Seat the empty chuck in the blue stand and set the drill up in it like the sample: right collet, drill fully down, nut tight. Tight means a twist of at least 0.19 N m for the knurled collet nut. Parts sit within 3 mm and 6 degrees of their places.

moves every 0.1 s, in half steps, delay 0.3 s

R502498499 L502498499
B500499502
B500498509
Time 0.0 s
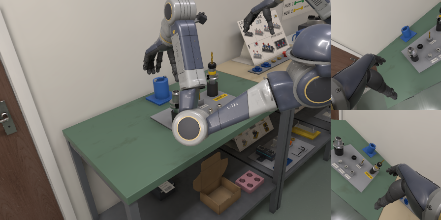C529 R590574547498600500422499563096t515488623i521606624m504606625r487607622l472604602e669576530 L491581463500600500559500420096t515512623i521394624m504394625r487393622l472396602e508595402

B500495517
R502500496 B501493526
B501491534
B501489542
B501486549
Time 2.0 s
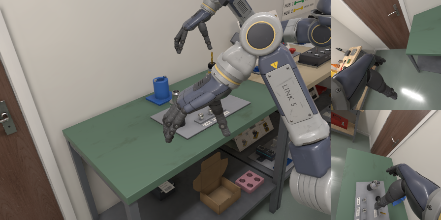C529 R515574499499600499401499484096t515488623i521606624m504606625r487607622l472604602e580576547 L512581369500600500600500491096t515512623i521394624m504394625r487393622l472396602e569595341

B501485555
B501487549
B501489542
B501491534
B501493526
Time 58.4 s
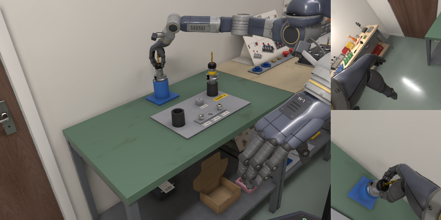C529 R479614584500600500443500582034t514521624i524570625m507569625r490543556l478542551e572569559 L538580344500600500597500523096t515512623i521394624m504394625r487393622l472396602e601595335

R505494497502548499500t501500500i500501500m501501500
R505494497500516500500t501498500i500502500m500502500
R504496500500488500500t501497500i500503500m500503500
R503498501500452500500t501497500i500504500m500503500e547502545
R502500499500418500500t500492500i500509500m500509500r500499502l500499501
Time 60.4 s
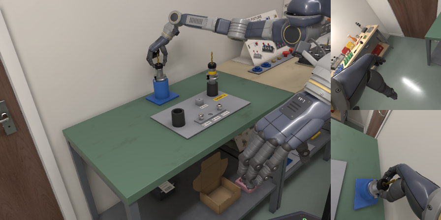C529 R479614583500600499401500489033t516523624i523571625m506570624r490540563l479539556e576574561 L539580344500600500597500522096t515512623i521394624m504394625r487393622l472396602e601595335

R500498500501590502500t503528491i499486497m501489497l500500498e486526487
R501498502500596500500t503523494i499489498m500491498r500501497l500501498e461518476
R503498501502604499500t503519495i498491498m500493498
R503498501503608501500t503516496i499492498m500494498l500501499
R503498501503606501500t503514497i499493499m500495499r499501499l500501499
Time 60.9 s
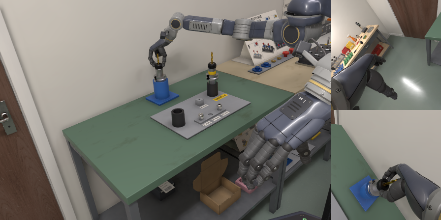C529 R479614583501600499419501559033t514523624i524571625m506570624r490540558l479540553e576577561 L539580343500600500597500523096t515512623i521394624m504394625r487393622l472396602e601595335

R503498501502598499500t502511498i499495499m500497499
R503498501503572498500t501504500i499499500m500499500r500501500
R504498500504540500500t500501500i500501500m500501500r501499501l500499501
R504498500503508501500t500499500i500502500m500502500
R504498502500480500500t501498500i500503500m500503500e518500520
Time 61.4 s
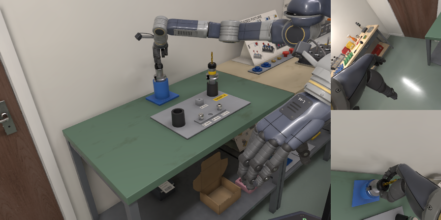C529 R479614583500600499499501600034t514521624i524571625m506570624r490542556l478541551e556571546 L539581343500600500597500523096t515512623i521394624m504394625r487393622l472396602e601595335

R502498503500446500500t501496500i500504500m500504500
R501498502500418500500t501490499i500508500m500508500r500499502l501499503
R503498501498402501500t500492500r499501505
R502498499499394503500t500496500r499500505e574526548
R501496497501398502500m500502500r500499503l500500502e561512534
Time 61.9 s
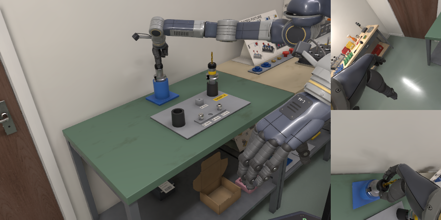C529 R479614583501600500481500598043t515517624i524576625m506575625r491541557l478540552e565574554 L539581343500600500597500523096t515512623i521394624m504394625r487393622l472396602e601595335

R501496497501406502500t500501500m500501501r500499503
R499496498499410503500t500503500i500499500m500499501r500500504l500500504
R500498500499414503500t501514499i500494500m500494500r500501502l500500503
R500498500499416503500t500505500i500495500m500495500r500501501l500500503
R501498497499430503500t500505500i500490500m500495500
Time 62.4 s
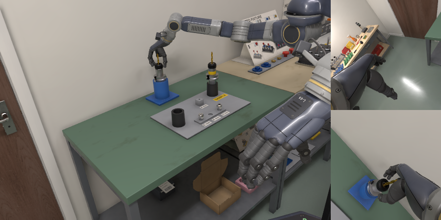C529 R479614583501600500410501543055t515512624i524581625m506581625r490540564l479539556e578579562 L539580343500600500597500523096t515512623i521394624m504394625r487393622l472396602e601595335

R501496497501454502500t499498500i500495500m500495500
Ri500495500m500495500e485484495
R503498498500508500500t500501500i500499500m500497500
R504498500500540500500t501518497i499492498m500494498r500500499l501500498
R505500501500566500500t503533491i498484496m500487495r500500497
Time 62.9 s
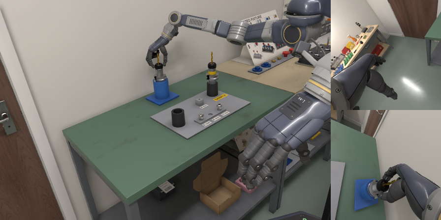C529 R478614583500600500401500484040t515517624i524571625m506573625r490541566l478539560e572577559 L538581344500600500597500523096t515512623i521394624m504394625r487393622l472396602e601595335

R504500500500580500500t505540486i498480494m499483493l501500497e515528503
R502498499500590500500t505537487r500500497e487542482
R502498499500598500500t504534489r500500497l500500498e463540468
R503498501500604500500t504531490i497482495m500486495r500500497l500500498
R503498501502608499500t504526492i497486496m500489496r500500497l500500498
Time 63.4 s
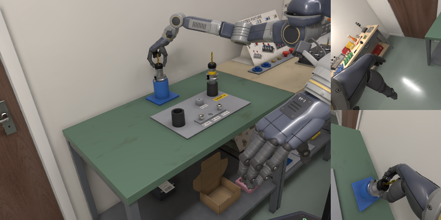C529 R479614583500600500406500535033t514522624i525570625m506570625r490541563l479539557e577584560 L539580343500600500597500523096t515512623i521394624m504394625r487393622l472396602e601595334

R504498500501608497500t504522495i498489498m500492498r500500497l501501498
R504498500501604497500t503517496i499491498m500494498l500500498
R504498500502582499500t501509499i499495499m500497499r500500499l500500499
R504498500502552499500t500501500i500500499m500500499r500500501l500499501
R506498499500520500500t500499500i500502500m500501500
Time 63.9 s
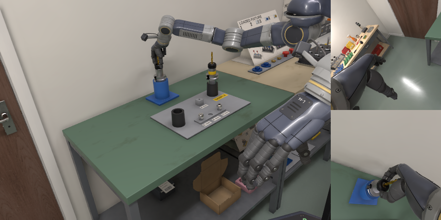C529 R479614583500600499478501597034t514520624i524569626m506569625r491540559l479540554e560580547 L539581343500600500597500523096t515512623i521394624m504394625r487393622l472396602e601595334

R506498499500492500500t501498500i500503500m500503500
R504498500499458498500t501497500i500504500m500503500r500500501e536520535
R502500499499426498500t501493499i500508500m500508500r500500502l500500502
R502500499500408500500t501494500i500509500m500508500r500500503l500500503
R502498499498398501500t501497500m500506500r500500504e570534545
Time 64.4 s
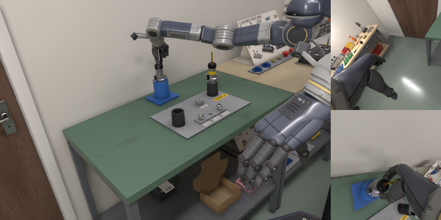C529 R479614583500600500502500600040t514517624i524572625m506572625r491540559l479539554e558578546 L538581343500600500597500523096t515512623i521394624m504394625r487393622l472396602e601595334

R502498499498394501500r499501503l500500503
R499498498498396501500r499500502e546510524
R499498498498402501500t500505500i499496500m500496500r500500502l500500502e528494516
R502498499499408503500t501511500i499495500r500500501l501500500
R501496497499410503500t500503500i500497500m500498500r500500501l501500501e483474498
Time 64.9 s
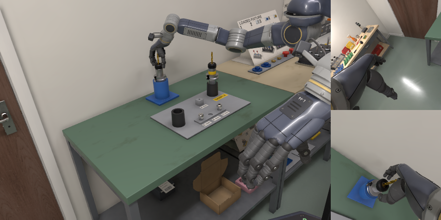C529 R479614583501600500422501563054t515512624i524581625m506581625r490541564l478539558e575586557 L539580344500600500597500523096t515512623i521394624m504394625r487393622l472396602e601595335

R501496497499424503500t500504500i500495500m500496500r500500501
R501496497499450503500t499503500i500495500
R502498496500474500500i500495500m500496500
R502498499500490500500t500499500i500495500m500496500
R502498499m500496501
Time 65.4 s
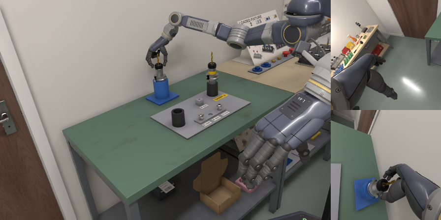C529 R478614583500600500401500489042t515519624i524575625m506575625r490540566l479539560e571580557 L538580344500600500597500523096t515512623i521394624m504394625r487393622l472396602e601595335

Rt500506499m500499500
Rt501518496i499494498m500495498r500500497l500500498
Rt501521495i499493498m500494497
R503498498501502502500t501522495i499491498m500493498r500500497l501500497
R502498499501512502500t501525494i499489497m500491497r500500497
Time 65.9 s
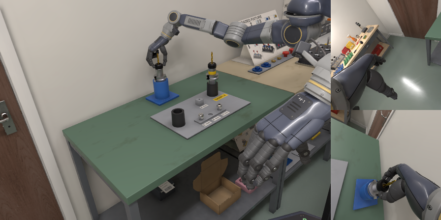C529 R478614583500600499402500481036t516519624i524570625m506571625r490540566l479539560e570579557 L539581343500600500597500523096t515512623i521394624m504394625r487393622l472396602e601595335

R502498499500526500500t502528492i498487496m500489496r500500497l501501497
R502500499499552498500t503530491i498486496m500488496r500500497
R503500501500576500500t504533490i498483496m500485495r500500497l500500498e511546496
R503498501500590500500t504533489l500500498e488560472
R503498501500602500500t504531490i498485496m499486495r500501497l500500498e468546461
